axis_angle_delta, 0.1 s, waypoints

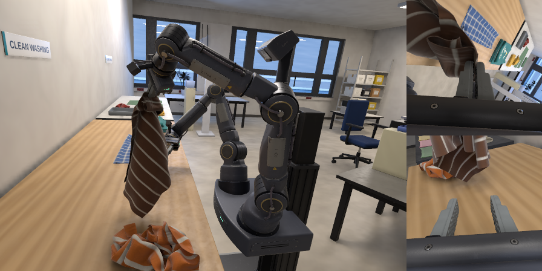R 427 -153 938, 34 92 -20, 94 -35 0, 43. L 469 75 1237, 23 -74 -63, 35 -54 77, 3. Base. Camera 455 839 1318, -21 -94 -28, -98 19 7

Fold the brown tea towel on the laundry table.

right position: 0.0 -0.1 0.1; gripper: 3.9
left position: 0.9 -0.3 0.2; rotation: 0.07 0.08 0.99 9.7; gripper: 0.0
base: 0.0 0.1 0.0
